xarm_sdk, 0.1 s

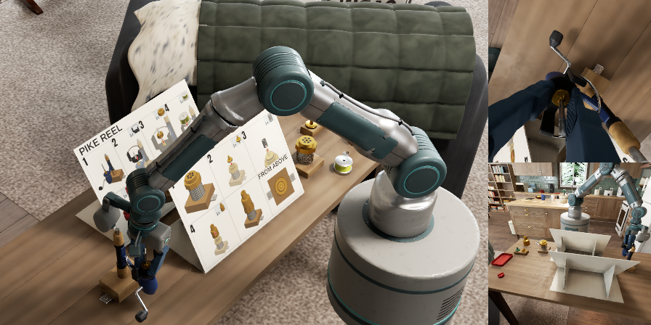R 389 513 145, 11 4 -99, 94 33 11, 24. Base. Camera -522 1134 1410, 52 -55 -66, -70 -71 3
arm.set_servo_cartesian([389.2, 512.9, 144.9, 173.5, -0.1, 109.4])
arm.set_gripper_position(223)
base.move(0.0, 0.0, 0.0)

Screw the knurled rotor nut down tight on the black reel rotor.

arm.set_servo_cartesian([389.3, 510.6, 144.3, 173.6, -0.1, 100.1])
arm.set_gripper_position(83)
